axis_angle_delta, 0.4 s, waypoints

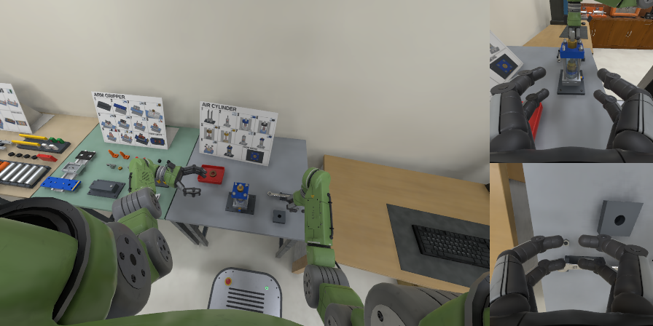R 450 -187 56, 0 1 -100, -8 100 1, 18, tips 19 -17 131, 18 17 131, -18 17 130, -18 -17 130. L 461 258 160, 0 -97 -26, -100 0 0, 72, tips 18 44 147, 18 -44 147, -18 -43 147, -18 44 146. Base. Camera 106 12 843, 58 8 -81, 14 -99 0

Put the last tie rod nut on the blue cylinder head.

right position: 0.0 -1.0 -5.5; rotation: -0.06 -0.05 -1.00 4.4; gripper: 1.8; thumb: 0.0 0.0 0.0; index: 0.0 0.0 0.0; middle: 0.0 0.0 0.0; ring: 0.0 0.0 0.0
left position: 0.0 0.0 0.0; gripper: 7.2; thumb: 0.0 0.0 0.0; index: 0.0 0.0 0.0; middle: 0.0 0.0 0.0; ring: 0.0 0.0 0.1
base: 0.0 0.0 0.0
